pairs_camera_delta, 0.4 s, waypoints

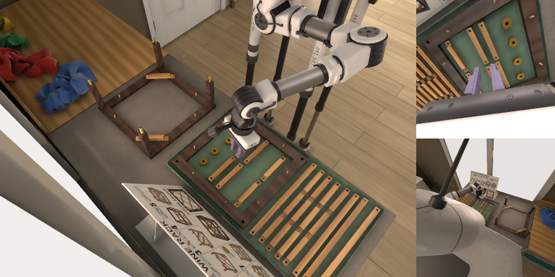R 90 37 930, -3 57 82, -52 -71 48, 21. Base. Camera 934, -4 -54 -84

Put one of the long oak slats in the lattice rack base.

position x=+81 y=+117 z=-58 rotation rx=+1.2 ry=-3.0 rz=-9.6
